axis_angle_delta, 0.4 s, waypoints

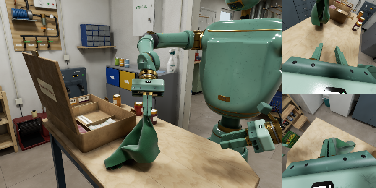R 657 -39 203, 51 50 -70, 70 -71 0, 2. L 503 161 129, 30 -83 -47, -94 -34 0, 40. Base. Camera 1045 343 438, -65 -70 -30, -73 68 1

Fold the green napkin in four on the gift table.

right position: -2.3 -0.2 4.3; rotation: -0.52 0.35 0.78 4.5; gripper: 0.0
left position: 0.0 0.0 0.0
